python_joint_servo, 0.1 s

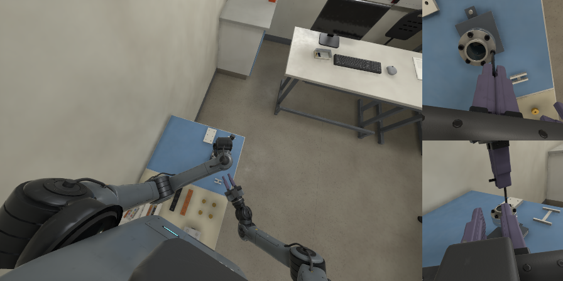R joints 21 25 -117 64 68 18 55, 309 -20 181, 61 79 0, 79 -61 0, 24. L joints 8 -4 -38 82 64 -92 133, 404 65 187, 0 0 -100, -36 -93 0, 4. Torso joints 728. Base. Camera 207 25 1013, 29 16 -94, 47 -88 0
right.servo_j([0.368, 0.430, -2.050, 1.121, 1.190, 0.317, 0.966])
right.gripper.move(0.024)
left.servo_j([0.137, -0.069, -0.657, 1.435, 1.117, -1.609, 2.320])
left.gripper.move(0.004)
torso.move(0.728)
base.move(0.000, 0.000, 0.000)

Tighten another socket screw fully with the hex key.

left.servo_j([0.128, -0.080, -0.642, 1.427, 1.110, -1.588, 2.313])
left.gripper.move(0.000)
